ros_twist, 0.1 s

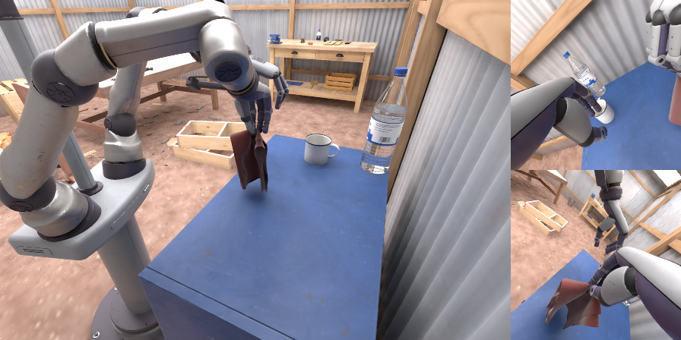R 580 -65 200, 8 15 -99, 20 97 16, 0, tips 18 50 134, 23 63 139, 6 60 138, -12 55 134. L 608 115 204, 17 -2 -98, -98 11 -17, 31, tips 17 -28 137, 25 -75 138, 5 -75 138, -14 -75 134. Camera 658 -655 463, -11 83 -54, 99 12 -2

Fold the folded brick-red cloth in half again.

right_twist: {linear: {x: -0.033, y: -0.064, z: -0.003}, angular: {x: -0.67, y: 0.08, z: 0.12}}
right_gripper: {position: 0.000}
right_thumb: {thumb_x: 0.000, thumb_y: 0.000, thumb_z: 0.000}
right_index: {index_x: 0.000, index_y: 0.000, index_z: 0.000}
right_middle: {middle_x: 0.000, middle_y: 0.000, middle_z: 0.000}
right_ring: {ring_x: 0.000, ring_y: 0.000, ring_z: 0.000}
left_twist: {linear: {x: 0.000, y: 0.000, z: 0.000}, angular: {x: 0.00, y: 0.00, z: 0.00}}
left_gripper: {position: 0.030}
left_thumb: {thumb_x: 0.000, thumb_y: 0.000, thumb_z: 0.000}
left_index: {index_x: 0.000, index_y: 0.000, index_z: 0.000}
left_middle: {middle_x: 0.000, middle_y: 0.000, middle_z: 0.000}
left_ring: {ring_x: 0.000, ring_y: 0.000, ring_z: 0.000}
